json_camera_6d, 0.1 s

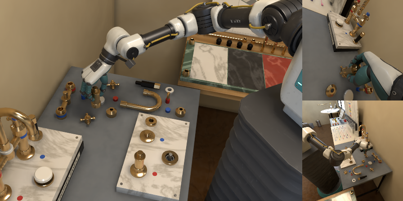R -200 -19 1173, -9 72 68, -81 35 -47, 22, tips 16 28 124, 24 64 125, 6 65 125, -10 42 56, -22 42 51. Base. Camera 938, 8 -72 -69
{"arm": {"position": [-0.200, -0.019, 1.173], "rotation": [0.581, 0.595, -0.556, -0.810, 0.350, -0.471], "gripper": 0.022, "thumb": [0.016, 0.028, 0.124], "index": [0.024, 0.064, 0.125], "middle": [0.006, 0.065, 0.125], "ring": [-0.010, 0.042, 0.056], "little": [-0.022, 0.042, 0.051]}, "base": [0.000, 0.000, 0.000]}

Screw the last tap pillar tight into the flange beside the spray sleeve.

{"arm": {"position": [-0.192, -0.003, 1.156], "rotation": [0.715, 0.523, -0.465, -0.694, 0.450, -0.562], "gripper": 0.008, "thumb": [0.017, 0.046, 0.118], "index": [0.023, 0.056, 0.122], "middle": [0.005, 0.056, 0.122], "ring": [-0.011, 0.043, 0.056], "little": [-0.021, 0.042, 0.051]}, "base": [0.000, 0.000, 0.000]}
